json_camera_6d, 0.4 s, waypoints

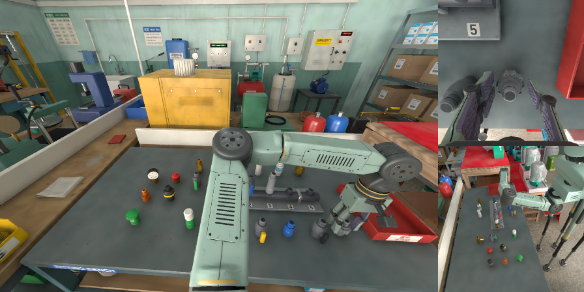R 390 242 494, -1 84 54, 100 4 -5, 53. Base. Camera 515, 0 -84 -54
{"arm": {"position": [0.390, 0.242, 0.494], "rotation": [0.060, -0.534, 0.843, 0.998, 0.036, -0.048], "gripper": 0.053}, "base": [0.000, 0.000, 0.000]}

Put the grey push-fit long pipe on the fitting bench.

{"arm": {"position": [0.381, 0.165, 0.453], "rotation": [0.060, -0.534, 0.844, 0.998, 0.038, -0.047], "gripper": 0.053}, "base": [0.000, 0.000, 0.000]}
